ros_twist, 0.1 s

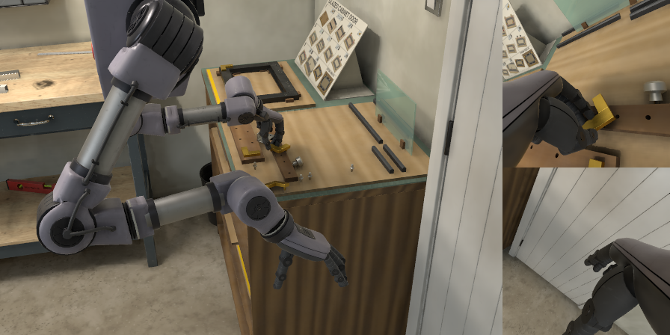R 257 -318 93, -1 -10 -100, 100 5 -2, 96, tips 15 -12 123, 26 105 124, 5 106 125, -16 106 122, -40 102 103. L 321 328 45, 0 0 -100, -82 -57 0, 12, tips 14 -34 124, 22 -61 125, 5 -61 125, -11 -40 61, -27 -38 56. Base. Camera 31 -1135 843, 13 85 -51, 98 -18 -4

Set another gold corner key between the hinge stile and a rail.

right_twist: {linear: {x: 0.000, y: 0.000, z: 0.000}, angular: {x: 0.00, y: 0.00, z: 0.00}}
right_gripper: {position: 0.096}
right_thumb: {thumb_x: 0.000, thumb_y: 0.000, thumb_z: 0.000}
right_index: {index_x: 0.000, index_y: 0.000, index_z: 0.000}
right_middle: {middle_x: 0.000, middle_y: 0.000, middle_z: 0.000}
right_ring: {ring_x: 0.000, ring_y: 0.000, ring_z: 0.000}
right_little: {little_x: 0.000, little_y: 0.000, little_z: 0.000}
left_twist: {linear: {x: 0.047, y: 0.100, z: 0.131}, angular: {x: 0.07, y: -0.05, z: 0.26}}
left_gripper: {position: 0.000}
left_thumb: {thumb_x: 0.000, thumb_y: 0.000, thumb_z: 0.000}
left_index: {index_x: 0.000, index_y: 0.000, index_z: 0.000}
left_middle: {middle_x: 0.000, middle_y: 0.000, middle_z: 0.000}
left_ring: {ring_x: 0.000, ring_y: 0.000, ring_z: 0.000}
left_little: {little_x: 0.000, little_y: 0.000, little_z: 0.000}
cmd_vel: {linear: {x: 0.000, y: 0.000}, angular: {z: 0.00}}
